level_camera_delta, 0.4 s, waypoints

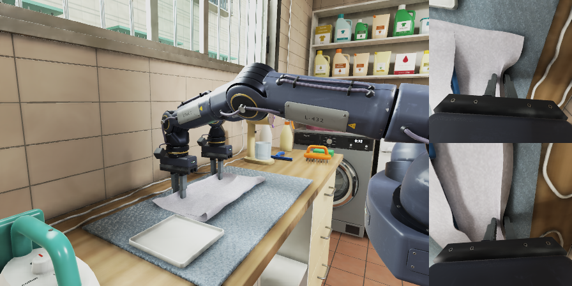R 12 292 952, 3 100 -2, -85 3 52, 16. L -106 292 766, 3 100 -1, -86 3 52, 16. Base. Camera 305, 0 17 99, 100 -1 0

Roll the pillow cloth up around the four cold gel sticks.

R502503500501500501486 L502503498500500500485 B500500500
